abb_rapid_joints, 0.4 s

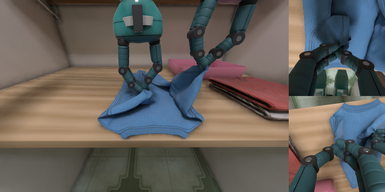R joints 110 68 -69 126 102 -83 -5, 398 -111 924, -1 12 -99, 4 99 12, 0, tips 0 -4 146, 12 7 148, -12 3 146. L joints 120 47 -86 115 -84 76 7, 407 17 865, 0 -4 -100, 8 -100 4, 0, tips 0 5 146, 12 -5 147, -12 -6 148. Torso joints 396. Base. Head 2 28. Camera 188 3 950, 88 3 -47, 3 -100 0
T_ROB_R: MoveAbsJ [110.1,68.1,-69.0,125.7,102.0,-83.5,-4.8], vmax, fine, tool0;
T_ROB_R: g_MoveTo 0.0;
T_ROB_R: Set_thumb [0.0,-3.9,146.4];
T_ROB_R: Set_index [11.5,6.6,148.1];
T_ROB_R: Set_middle [-11.5,2.6,146.3];
T_ROB_L: MoveAbsJ [119.5,47.1,-86.4,114.7,-83.6,75.8,7.0], vmax, fine, tool0;
T_ROB_L: g_MoveTo 0.0;
T_ROB_L: Set_thumb [0.0,5.4,146.3];
T_ROB_L: Set_index [11.5,-5.1,147.0];
T_ROB_L: Set_middle [-11.5,-6.2,147.7];
Set_torso [396.1];
Set_base [0.0,0.0,0.0];
Set_head [2.0,28.0];

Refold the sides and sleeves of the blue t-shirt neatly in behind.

T_ROB_R: MoveAbsJ [109.9,68.0,-69.1,125.7,101.9,-83.4,-4.8], vmax, fine, tool0;
T_ROB_R: Set_thumb [0.0,4.6,142.4];
T_ROB_R: Set_index [11.5,-1.9,144.5];
T_ROB_R: Set_middle [-11.5,-0.6,144.8];
T_ROB_L: MoveAbsJ [118.6,46.3,-86.1,112.8,-84.4,73.7,8.7], vmax, fine, tool0;
T_ROB_L: Set_thumb [0.0,-8.2,139.9];
T_ROB_L: Set_index [11.5,4.7,142.6];
T_ROB_L: Set_middle [-11.5,5.5,142.2];
Set_torso [397.0];
Set_head [1.9,28.0];
